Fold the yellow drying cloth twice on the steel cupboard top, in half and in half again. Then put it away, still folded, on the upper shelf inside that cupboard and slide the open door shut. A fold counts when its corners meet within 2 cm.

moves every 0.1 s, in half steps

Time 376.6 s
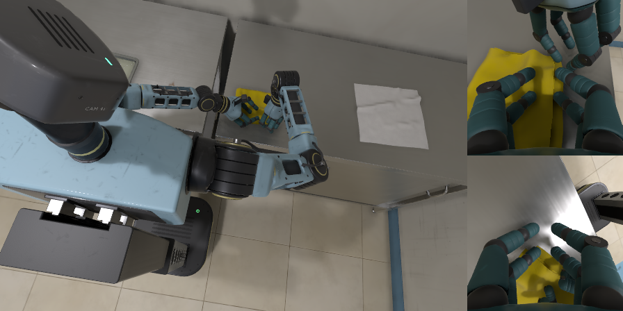C568 R556725369498598479434483427014t519485631i519515631m481515631r481486631e563662304 L539722377582557509506507400024t519520631i519480631m481480631r481520631e427663350

R497500512
R497500512r500495502
R499500512
R498500508
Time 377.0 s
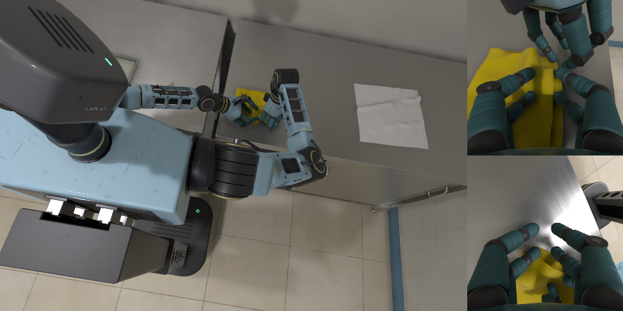C568 R556725371498598479434483427014t519485631i519515631m481515631r481486631e562663306 L539722377582557509506507400024t519520631i519480631m481480631r481520631e426663350

hold
hold
hold
R500502502502492500500r500495501 Lr500502501
R500502506502484500500
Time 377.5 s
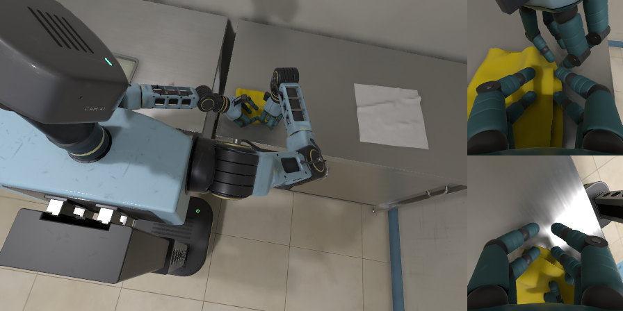C568 R556724371498598480435483426014t519485631i519515631m481515631r481485631e562663307 L539722377582557509506507400024t519520631i519480631m481480631r481520631e427663350

R500502510500478500500
R501500512500474498500
R501500512500472498500
R501500512500472500500r500495502
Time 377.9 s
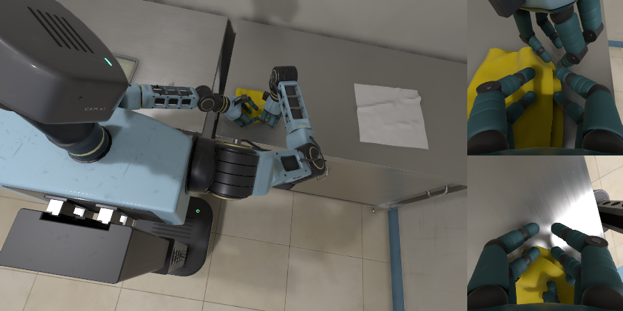C568 R557725373501598480445484418014t519485631i519515631m481515631r481485631e562662308 L539722377582557509506507400024t519520631i519480631m481480631r481520631e426663350

R501500512500472500500
R501500512500474500500 Lm500500499
hold
hold
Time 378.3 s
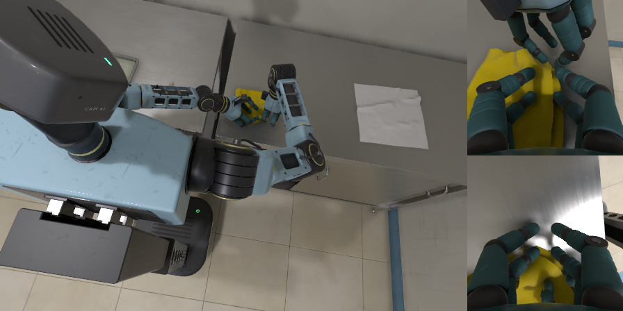C568 R557724375504598480456484412014t519485631i519515631m481515631r481485631e562662310 L539722377582557509506507400024t519520631i519480631m481480631r481520631e427662350

R498502500500496500500 Lr500503500
R498502500 Lm500500501
hold
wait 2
Rm500496500
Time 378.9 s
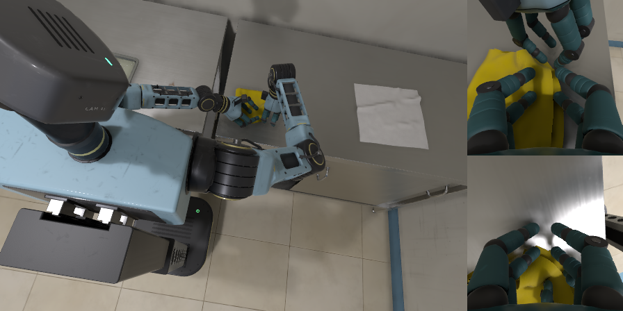C568 R557724375504598480458484411014t519485631i519515631m481515631r481485631e562661310 L539722377582557509506507400024t519520631i519480631m481480631r481520631e427663350

Lr500503501
hold
Lm500499500
hold
hold
Lr500503502
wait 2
Rm500497500
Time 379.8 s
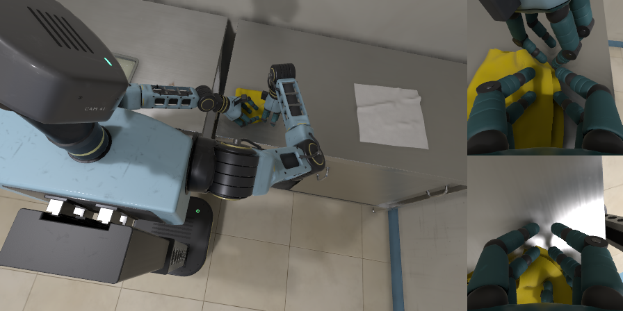C568 R557724375504598480458484411014t519485631i519515631m481511631r481485631e562662310 L539722377582557509506507400024t519520631i519480631m481480631r481520631e426663350

hold
Lr500503501
hold
Rm500499500
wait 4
R498502498504500498500 Lr500504500
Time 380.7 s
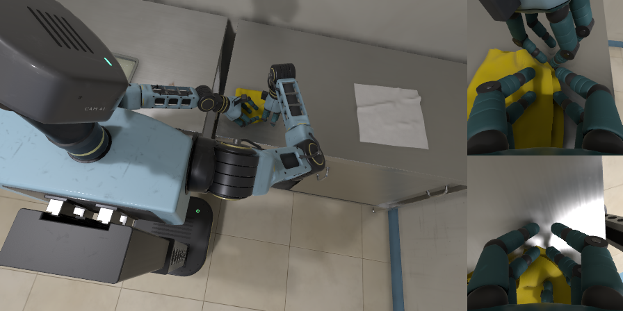C568 R557724375504598480458484411014t519485631i519515631m481508631r481485631e562662310 L539722377582557509506507400024t519520631i519480631m481480631r481520631e426662350

R496502498508502496500
R496502496510504494500
R496504496512504493500
R496504496512506493500
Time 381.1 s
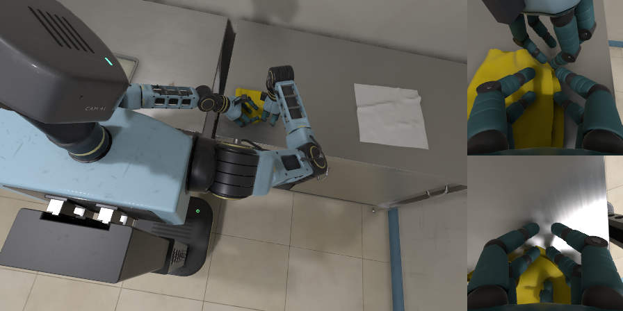C568 R557725375507599486456490411014t519485631i519515631m481508631r481485631e563661308 L539722377582557509506507400024t519520631i519480631m481480631r481520631e427663350

R496504496514506493500 Lm500501500
R496504496514506491500 Lr500503501
R496504496514506491500
R496504496514504493500
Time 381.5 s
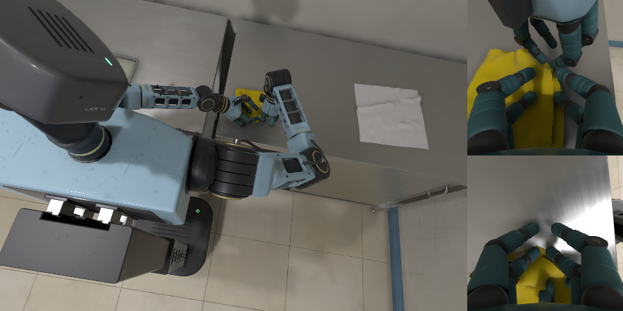C568 R557725375510599493453498412014t519485631i519515631m481508631r481485631e564661304 L539722377582556509506507400024t519520631i519480631m481480631r481520631e427663350

R498504496514504493500
R498504496 Lm500499500
hold
Lr500503502
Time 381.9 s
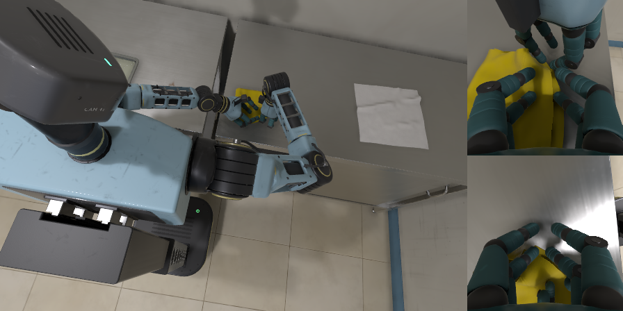C568 R556725375512599498452504412014t519485631i519515631m481508631r481483632e565661302 L539722377582556509506507400024t519520631i519480631m481480631r481520631e427663350

Rm500501500
hold
Rm500502501
hold
Lr500504501
Rm500503502
hold
Rm500505499r500501500
Rm500505499r500501500 Lr500504500
hold
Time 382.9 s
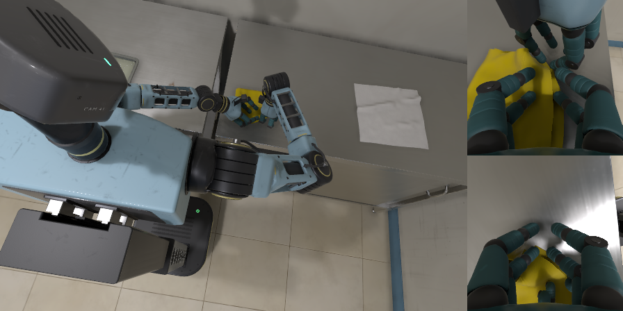C568 R556725375512599498452504412014t519485631i519515631m481510630r481484631e565661302 L539722377582557509506507400024t519520631i519480631m481480631r481520631e427662350

Rm500505499r500499500
Rm500507500
Rm500506501
hold
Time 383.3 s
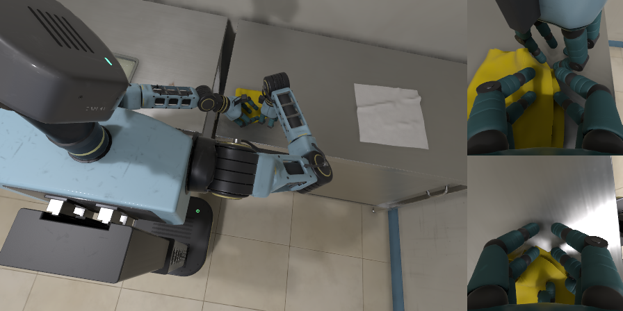C568 R556725375512599498452504413014t519485631i519515631m481516630r481484631e565661302 L539722377582557509506507400024t519520631i519480631m481480631r481520631e427663350

Rm500504502 Lr500503501
Rm500505502
Rm500506502 Lm500501500
Rm500507502
hold
Rm500508503
Rm500508502 Lr500503502
Rm500509502
Rm500509502 Lm500499500
R498502498496500500500 Lr500503501
R498502500494500502500m500507502
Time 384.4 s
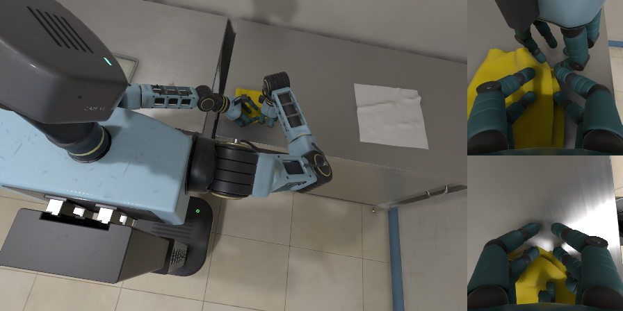C568 R556725375512599497452503413014t519485631i519515631m481519630r481484631e565661302 L539722377582557509506507400024t519520631i519480631m481480631r481520631e426662350

R498502502492500504500m500505502
R498502502490500504500m500503502 Lr500503501
R498500504490500504500m500500502
R498500504490498504500m500498501
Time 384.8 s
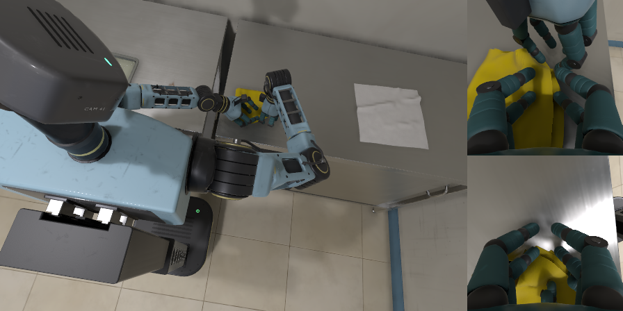C568 R556725375509599492452498413014t519485631i519515631m481521632r481484631e564661304 L539722377582557509506507400024t519520631i519480631m481480631r481520631e426662350

R498500504490498504500m500495500
R498500504490498504500m500493498r500499501
Rm500497498
R496500500496500502500m500500499
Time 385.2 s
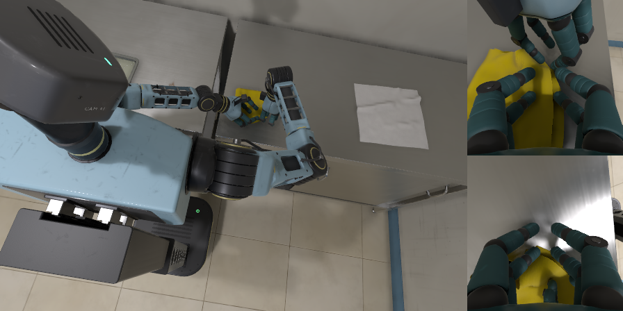C568 R557725376507599488453493412014t519485631i519515631m481515631r481485631e563662307 L539722377582557509506507400024t519520631i519480631m481480631r481520631e426662350

Rm500502500
Rm500502500
R498502498
Rm500501500
hold
Lr500503500
Rm500495501
hold
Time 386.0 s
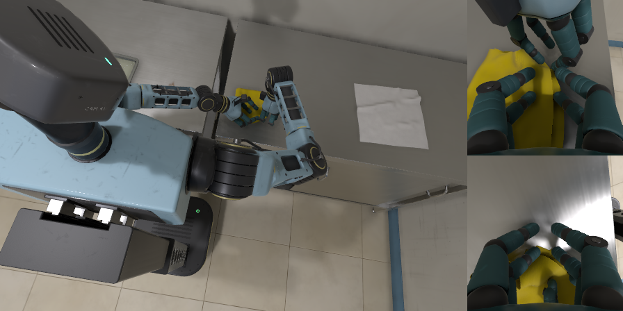C568 R556725376507599488452492412014t519485631i519515631m481516631r481486631e563662307 L539722377582557509506507400024t519520631i519480631m481480631r481520631e427662350

Rm500494501
Rm500495500
hold
Rm500498499
Lr500502501
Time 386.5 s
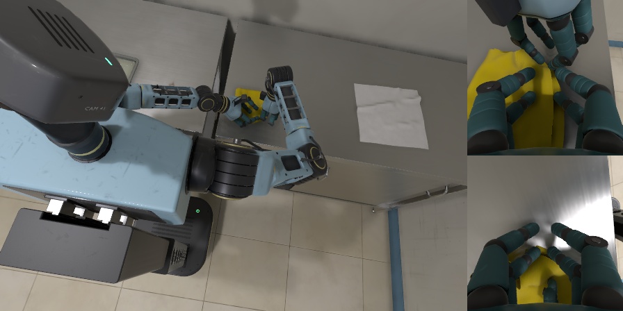C568 R556725376507599488452492412014t519485631i519515631m481510631r481485631e563662307 L539722377582557509506507400024t519520631i519480631m481480631r481520631e427663350

hold
Lm500501500
Lr500502502
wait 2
R498502498502504498500
R496502498504508498500 Lm500499500r500503501
R496502498506510496500
R496502496506512496500e496510492
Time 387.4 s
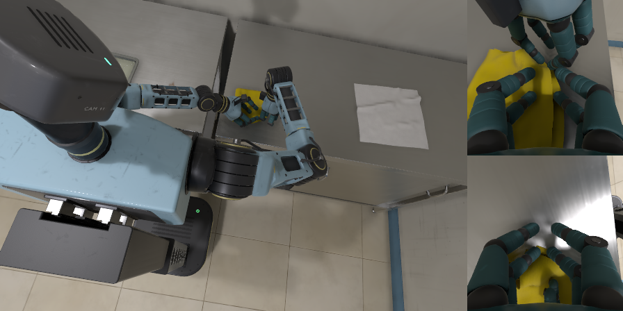C568 R556725376507599489450494414014t519485631i519515631m481510631r481486631e563662307 L539722377582557509506507400024t519520631i519480631m481480631r481520632e426662350

R496504496506512496500
R496504496506514496500 Lr500503500
R496504498506514496500
R494504498506512496500
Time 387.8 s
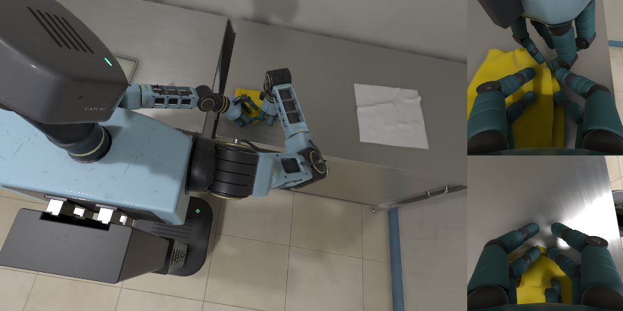C568 R556725376509599492444498417014t519485631i519515631m481509631r481486631e563663305 L539722377582557509506507400023t518519631i519480631m481480631r481520631e426663350

hold
hold
R494502498502504498500
Lt501502501
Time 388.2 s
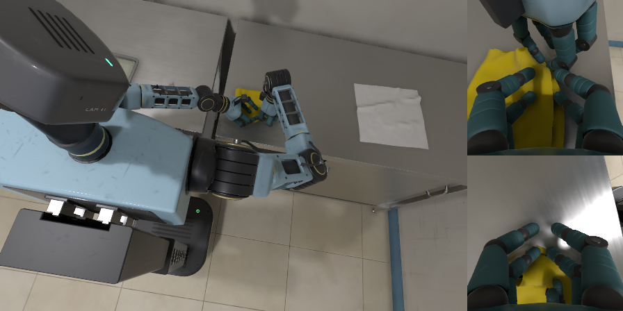C568 R556725376509599493441500419014t519485631i519515631m481508630r481485631e563663304 L539722377582557509506507400022t518519631i519480631m481480631r481520631e426663350

Lt502503501
Lm500500501
hold
Lt502504501r500502501
hold
L496500496500502502500
L482484499t502504501m500500499
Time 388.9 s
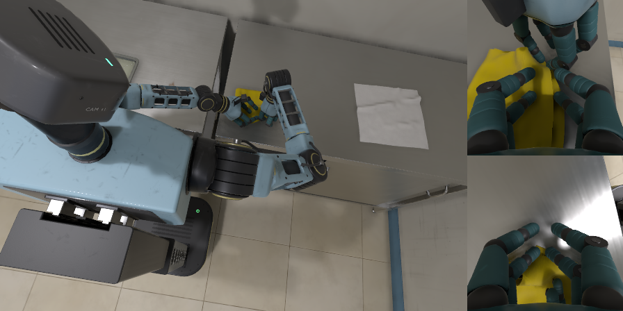C568 R556725376509599494441500419014t519485631i519515631m481508630r481485631e563663304 L539722377582557509506507400023t518519631i519480631m481480632r481520631e426663350

R496504500 L464466500500502504500
L448456500501506512500t502504500
L440460501501510524500t501502500r500499500
L442478497501514532500t499499499
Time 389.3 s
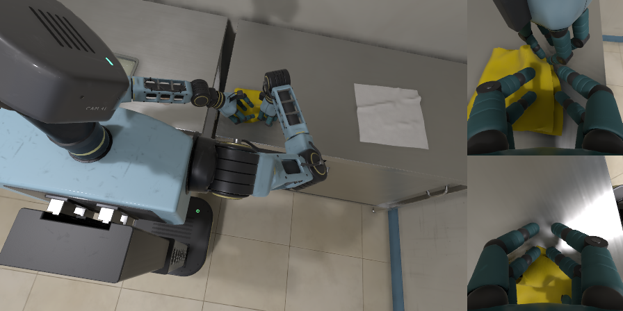C568 R556725376509599494441501420014t519485631i519515631m481508630r481486631e563663304 L533718378579561507503507400027t520523631i519480631m481480631r481522632e418661356

L450496496500516534500t498497499r500498499
L464522496499514528500
L476538497499510520500t499498500
L488536497
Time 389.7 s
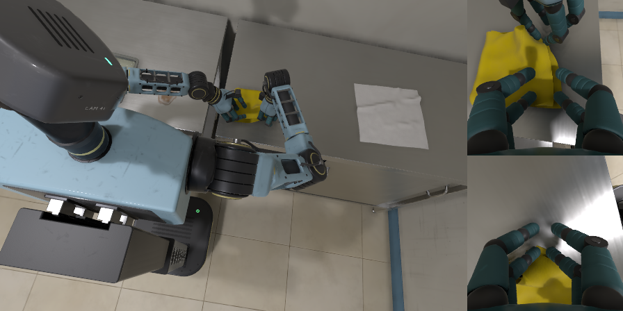C568 R556725376510599494441501420014t519485631i519515631m481509630r481486631e563663304 L526720377569573501495507400024t518520631i519480631m481480631r481520631e417658359

hold
L496510498
hold
R498502498
L498500498
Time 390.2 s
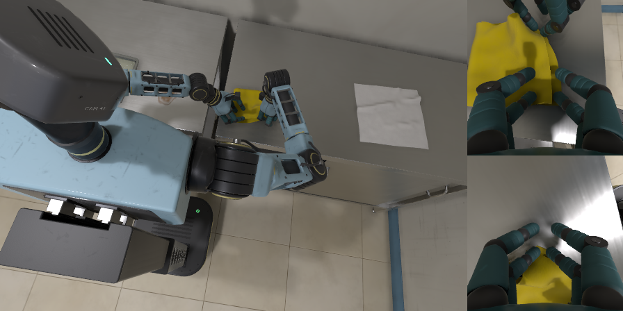C568 R556725376510599494440501420014t519485631i519515631m481509630r481486631e563663304 L526723377567574500493507400024t518520631i519480631m481480631r481519631e418659358

hold
Lm500500501r500501501
Rm500506500
hold
Rm500506500 Lr500502501
Rm500508501
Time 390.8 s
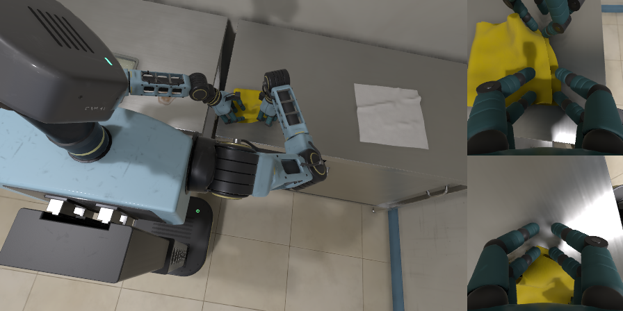C568 R556725376510599494440501420014t519485631i519515631m481513630r481486631e563663304 L526723377567574500493507400024t518520631i519480631m481480631r481519631e418659358

Rm500508501
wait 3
Lr500502500
Lm500499499r500503500
hold
hold
